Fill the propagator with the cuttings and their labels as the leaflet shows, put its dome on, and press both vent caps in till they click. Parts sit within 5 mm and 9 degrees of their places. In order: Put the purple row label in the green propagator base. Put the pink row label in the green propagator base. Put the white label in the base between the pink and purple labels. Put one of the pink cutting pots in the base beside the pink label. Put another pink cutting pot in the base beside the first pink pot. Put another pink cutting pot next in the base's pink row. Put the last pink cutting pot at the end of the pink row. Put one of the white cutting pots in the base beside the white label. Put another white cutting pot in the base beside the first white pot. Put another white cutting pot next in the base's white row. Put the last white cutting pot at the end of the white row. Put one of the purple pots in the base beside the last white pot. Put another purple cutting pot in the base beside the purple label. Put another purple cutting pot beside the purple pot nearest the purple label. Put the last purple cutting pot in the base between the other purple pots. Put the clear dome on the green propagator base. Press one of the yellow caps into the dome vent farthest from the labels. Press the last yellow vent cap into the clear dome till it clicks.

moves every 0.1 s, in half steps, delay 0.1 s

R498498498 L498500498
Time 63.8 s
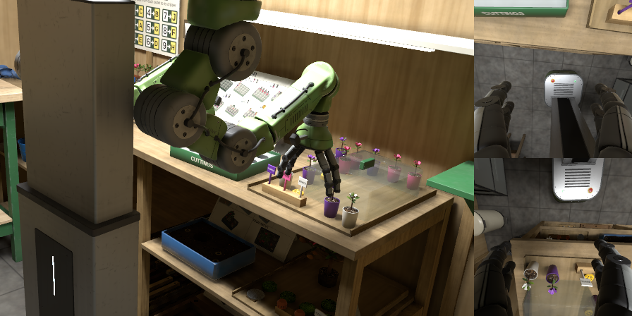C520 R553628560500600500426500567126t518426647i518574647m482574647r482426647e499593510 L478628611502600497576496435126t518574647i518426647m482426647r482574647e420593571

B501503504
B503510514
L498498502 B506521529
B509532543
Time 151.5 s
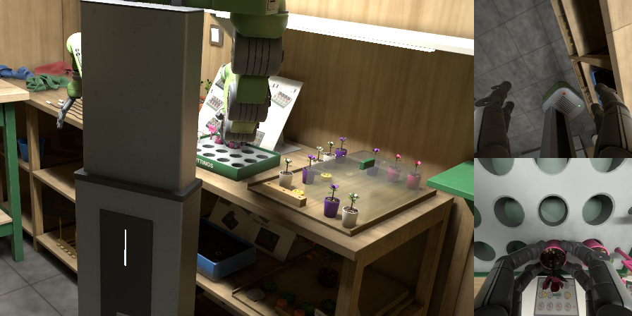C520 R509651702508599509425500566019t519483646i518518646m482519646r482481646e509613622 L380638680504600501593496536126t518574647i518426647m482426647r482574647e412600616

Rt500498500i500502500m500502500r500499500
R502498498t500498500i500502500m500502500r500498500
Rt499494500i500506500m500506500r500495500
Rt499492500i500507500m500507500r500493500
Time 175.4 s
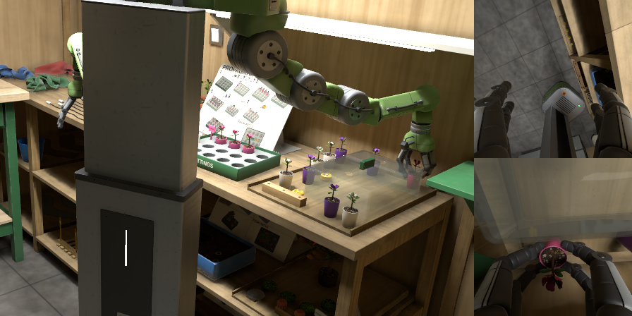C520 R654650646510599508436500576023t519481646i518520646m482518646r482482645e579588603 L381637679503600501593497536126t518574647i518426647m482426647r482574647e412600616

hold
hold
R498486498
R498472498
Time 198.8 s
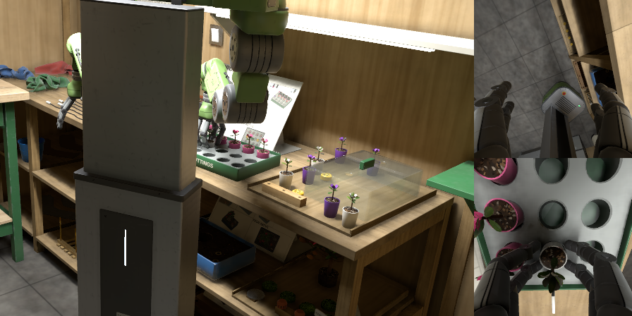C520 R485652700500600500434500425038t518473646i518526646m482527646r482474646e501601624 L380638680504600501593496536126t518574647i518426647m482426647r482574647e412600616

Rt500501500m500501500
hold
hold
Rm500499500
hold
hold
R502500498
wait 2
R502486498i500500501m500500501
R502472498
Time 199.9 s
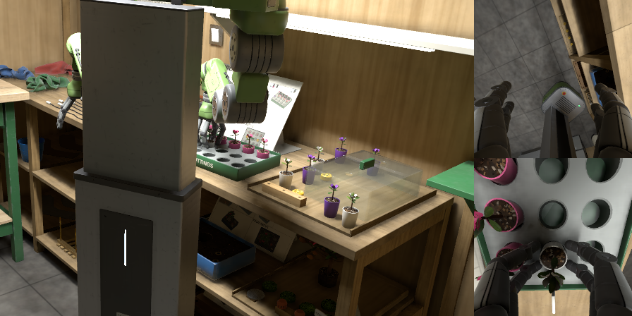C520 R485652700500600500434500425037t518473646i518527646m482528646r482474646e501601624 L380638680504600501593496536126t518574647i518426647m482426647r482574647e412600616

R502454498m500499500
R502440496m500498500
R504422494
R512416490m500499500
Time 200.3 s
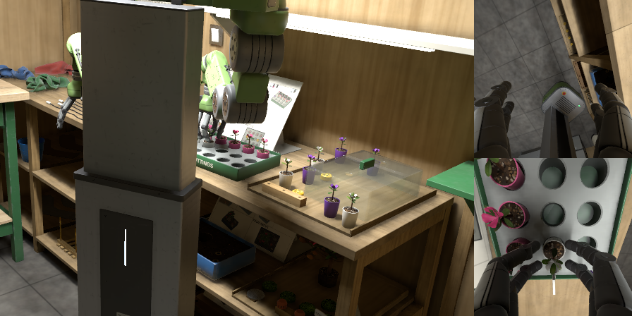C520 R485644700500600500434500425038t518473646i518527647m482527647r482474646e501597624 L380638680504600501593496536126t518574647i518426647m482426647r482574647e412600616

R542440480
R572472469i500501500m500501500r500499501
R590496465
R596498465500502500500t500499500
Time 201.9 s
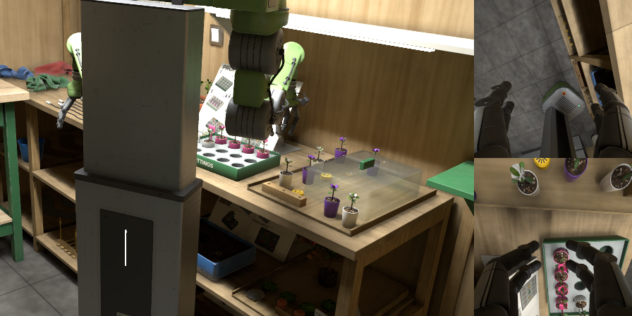C520 R548631676499600501433500426041t518471647i518528647m482529647r482472647e526593605 L381638680504600501593496536126t518574647i518426647m482426647r482574647e412600616

R588500465
R588500467
R578500469
R562504473
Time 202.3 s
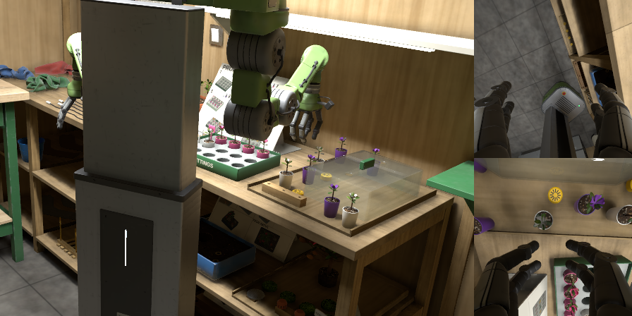C520 R566632669499600501432500427041t518471647i518528647m482529647r482472647e533593603 L381638680504600501593496536126t518574647i518426647m482426647r482574647e412600616

R544508480
R528510486
R514508492
hold
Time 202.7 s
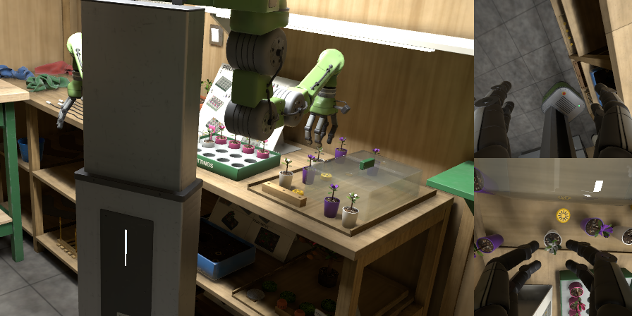C520 R577633665499600500432500427041t518471647i518528647m482529647r482472647e537593602 L381637679504600501593496536126t518574647i518426647m482426647r482574647e412600616

R500498498
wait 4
R498500498
hold
hold
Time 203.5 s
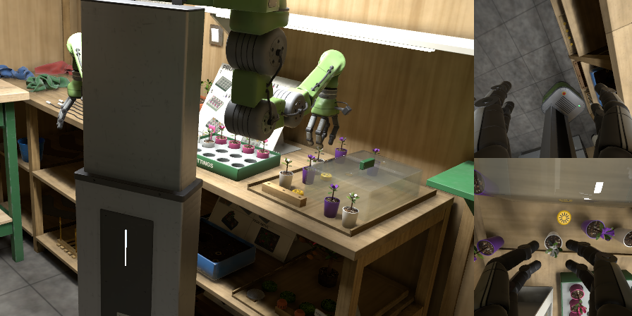C520 R577634665500600501432500427041t518471647i518528647m482529647r482472647e537593602 L381638680504600501593496536126t518574647i518426647m482426647r482574647e412600616

hold
R498504500
R498510500
R496516500
R494524500
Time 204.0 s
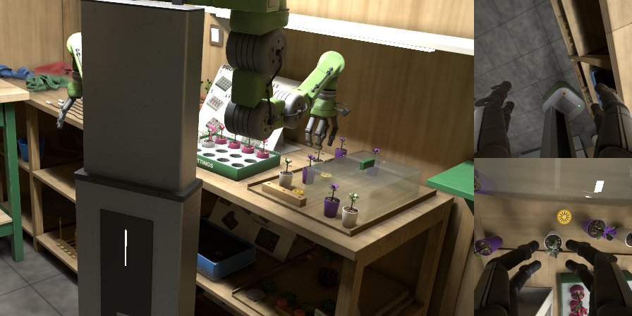C520 R577635665500600501432500427041t518471647i518528647m482529647r482472647e537594602 L381638680504600501593496536126t518574647i518426647m482426647r482574647e412600616

R496530500
R498536500
R500538498
R498540498
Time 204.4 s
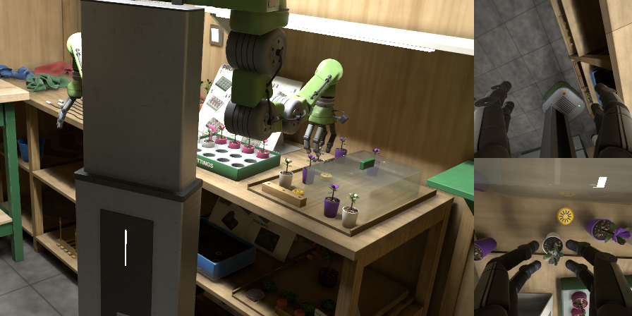C520 R576642666500600500432500427041t518471647i518528647m482529647r482472647e536598602 L381638680504600501593496536126t518574647i518426647m482426647r482574647e412600616

R500536496
R498528498500500502500
R500520498
R502514498
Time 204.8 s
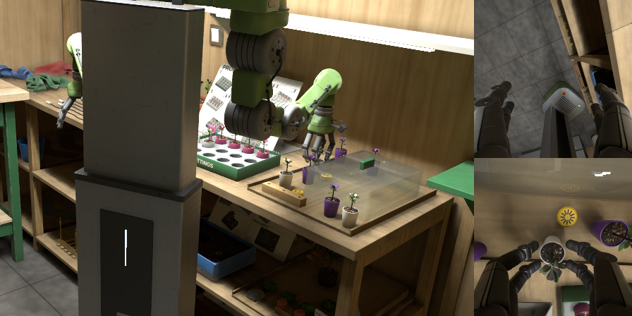C520 R576649665499600500432499427041t518471647i518528647m482529647r482472647e536602601 L381638680504600501593496536126t518574647i518426647m482426647r482574647e412600616

hold
R500500498
hold
Rt500506500i500493500m500494500r500506500
Rt500511500i500488500m500488500r500512500
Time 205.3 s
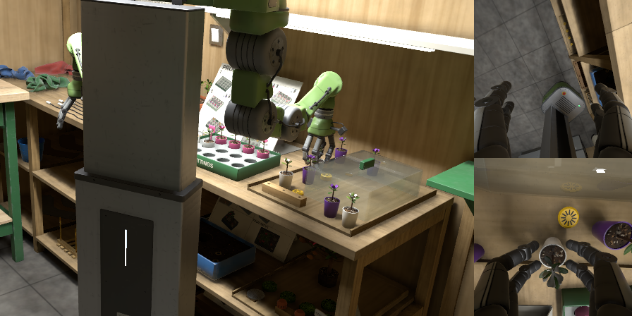C520 R576650665499600500432499427041t518471647i518528647m482528647r482472647e536603601 L381638680504600501593496536126t518574647i518426647m482426647r482574647e412600616

Rt500512500i500487500m500488500r500513500
Rt500504500i500497499m500498499r500503499
Rt500502498i500494496m500496497r500505497
Rt500506497i500488495m500490496r500510496
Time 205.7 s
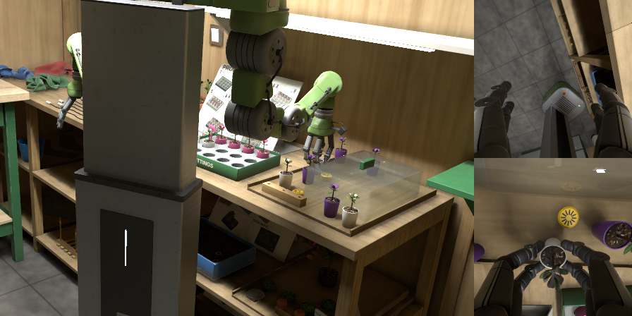C520 R576650665499600500432499427025t518480647i518521647m482521647r482480647e536603601 L381638680504600501593496536126t518574647i518426647m482426647r482574647e412600616

Rt500507497i500488495m500489496r500511496
Ri500489496
Rm500492497
Rm500492498
Rt500506498i500491497m500493498r500509497
R500492498
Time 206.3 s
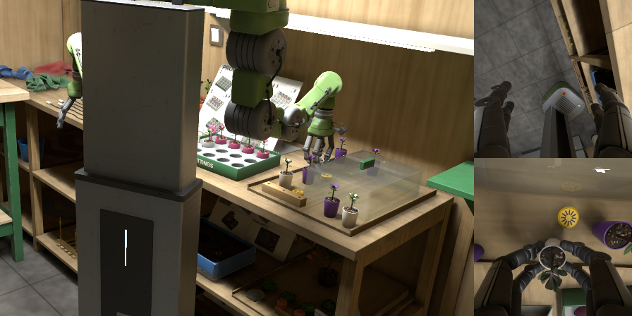C520 R576650665499600500432499427023t518480646i518519646m482519645r482481646e536603601 L381638680504600501593496536126t518574647i518426647m482426647r482574647e412600616

R500480498
R500464498
R502448498
R500432498
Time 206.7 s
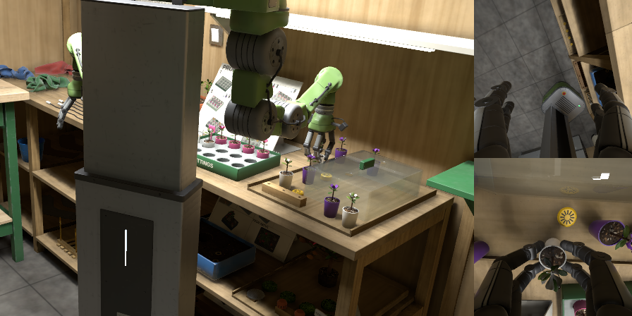C520 R576646665499600500432500427023t519480646i518519646m482519645r482481646e536601601 L381638680504600501593496536126t518574647i518426647m482426647r482574647e412600616

R500416498
R486418502t500507498i500490497m500492498r500510497
R458440512t500508497i500488496m500490497r500512496
R432466519t500509496i500486495m500488496r500514495
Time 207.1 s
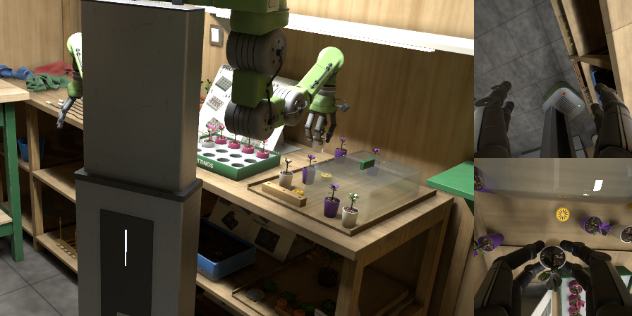C520 R574630666499600501432500427023t519480646i518519646m482519646r482481646e537592603 L381637679503600501593497536126t518574647i518426647m482426647r482574647e412600616

R416486525500498500500i500485495
R412496527m500488496
R412500527
R412500525
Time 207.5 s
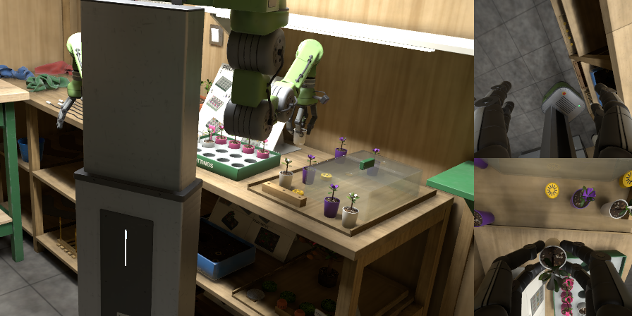C520 R557627671500600501433500426022t519481645i518519646m482518646r482481646e530591603 L381638680503600501593497536126t518574647i518426647m482426647r482574647e412600616

R412502523500498500500
R410502523t499507498i500488496m500491497r500511496
R408500523t499505499i500491497m500493498r500509497
R408498525
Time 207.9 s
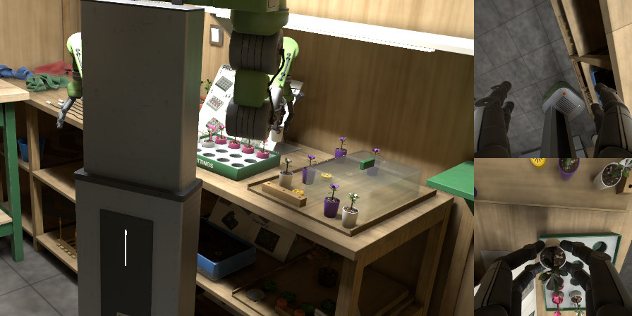C520 R539628677500600500433501426022t519480645i518519646m482518646r482481646e523592605 L381638680503600501593497536126t518574647i518426647m482426647r482574647e412600616

R408498527t500507498i500490497
R410500527500498500500t500506498i500491497
R412500525t500507497i500489496m500491497r500511496
R412498525t500508497i500487496m500489497r500512496
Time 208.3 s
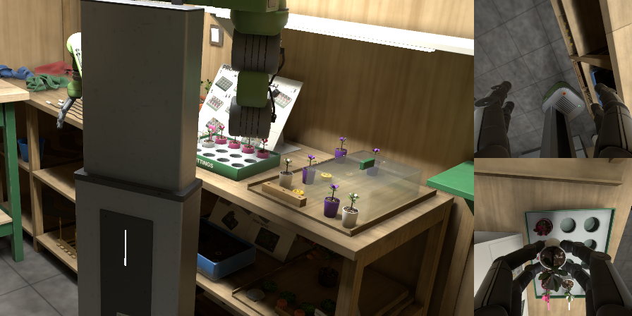C520 R520628683501600500434501425023t519480646i518519646m482519646r482481646e517592609 L381638680503600501593497536126t518574647i518426647m482426647r482574647e412600616

R412498523t500509497i500485495m500488496r500514495
R418510521502498502500
R430532517
R450552511t499509497
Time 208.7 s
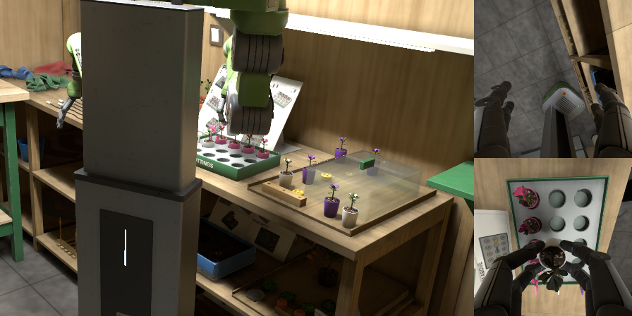C520 R502630688501600500434501425022t519481645i518518646m482518646r482481646e510593614 L380638680504600501593496536126t518574647i518426647m482426647r482574647e412600616

R474560506
R492554502
R500542498
R502526498
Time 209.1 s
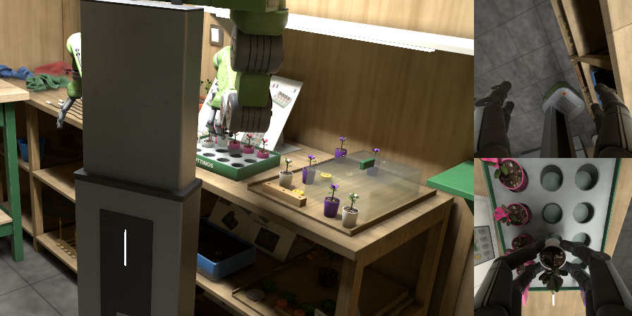C520 R496641690500600500434500425022t519481646i518518646m482518646r482482646e507601616 L380638680504600501593496536126t518574647i518426647m482426647r482574647e412600616

hold
hold
hold
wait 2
R504498496
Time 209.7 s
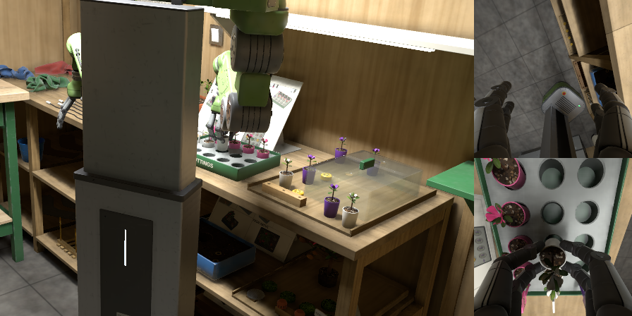C520 R496644690500600501434500425022t519481646i518518646m482518646r482482646e507604615 L380638680504600501593496536126t518574647i518426647m482426647r482574647e412600616

hold
hold
hold
hold
R500502498
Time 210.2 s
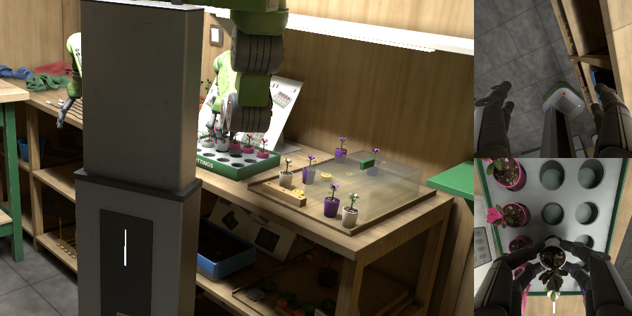C520 R497644689500600501434501425022t519481646i518518646m482518646r482482646e507604615 L380638680504600501593496536126t518574647i518426647m482426647r482574647e412600616

R500506498
R502508498
R502508496
R502510496
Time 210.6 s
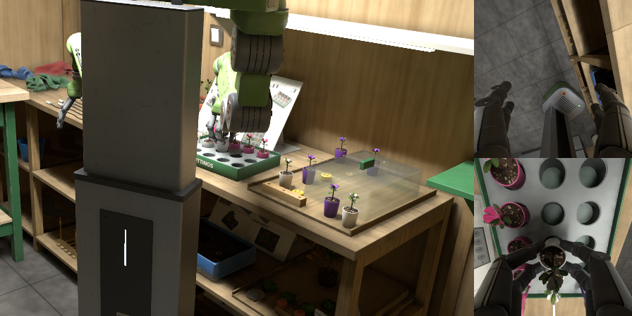C520 R497645690500600501434501425022t519481645i518518646m482518646r482482646e507604615 L380638680504600501593496536126t518574647i518426647m482426647r482574647e412600616

R500512496
R500510498500502500500
R500508498
R502508498
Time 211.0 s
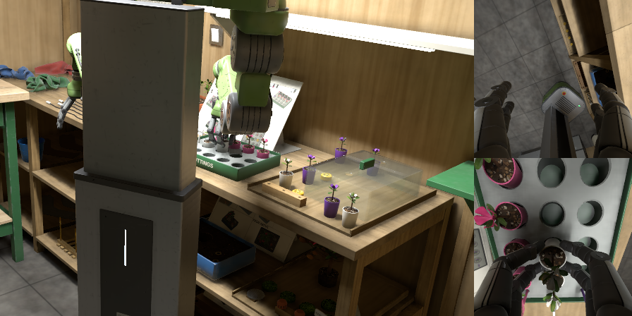C520 R497648689500600500434500425022t519481645i518518646m482518646r482482646e507606615 L380638680504600501593496536126t518574647i518426647m482426647r482574647e412600616

R502510498
R502510498
R500510496i501486495m501488495r501513495
R500510496
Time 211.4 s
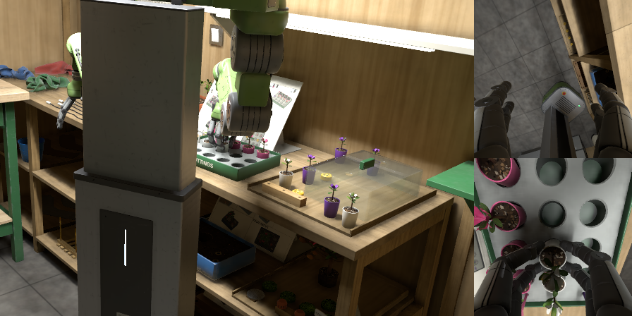C520 R497650689500600500434500425022t519481645i518518646m482518646r482482646e507607614 L380638680504600501593496536126t518574647i518426647m482426647r482574647e412600616

R502510498t499508497i501487495m501489496r501512495
R502508498t499505498i501491497m501493498r501508497
R502508498i501491497m501493498r501508497
R502506496i501491497m501493498r501508497
